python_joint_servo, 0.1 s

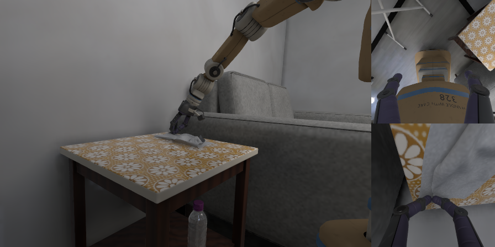R joints -46 99 -3 67 -4 9 49, 354 -756 518, 46 -24 -85, 66 73 16, 0, tips 0 -11 145, 0 5 145. L joints 170 -11 -104 83 -66 70 -79, 284 -10 919, 0 0 -100, 0 -100 0, 126, tips 0 75 146, 0 -74 147. Torso joints 208. Camera 386 98 650, -9 -99 -11, -100 9 3
right.servo_j([-0.802, 1.726, -0.052, 1.178, -0.066, 0.164, 0.848])
right.gripper.move(0.000)
right.move_thumb(0.000, -0.011, 0.145)
right.move_index(0.000, 0.005, 0.145)
left.servo_j([2.962, -0.184, -1.814, 1.442, -1.156, 1.230, -1.386])
left.gripper.move(0.126)
left.move_thumb(0.000, 0.075, 0.146)
left.move_index(0.000, -0.074, 0.147)
torso.move(0.208)

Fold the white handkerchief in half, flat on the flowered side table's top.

right.servo_j([-0.830, 1.729, -0.033, 1.175, -0.058, 0.163, 0.854])
right.move_thumb(0.000, -0.009, 0.145)
right.move_index(0.000, 0.003, 0.144)
